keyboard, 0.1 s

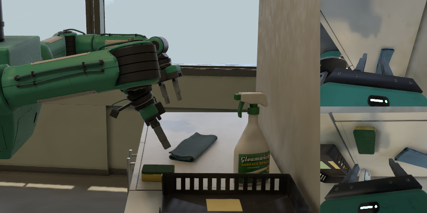R 9 467 1517, 45 89 -2, -12 9 99, 90. L 47 438 1961, 28 94 -20, 87 -33 -37, 40. Camera 574, 0 23 97, 100 1 0

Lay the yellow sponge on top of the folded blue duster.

R> a2 f2 s6 i1 e3 L> a5 w5
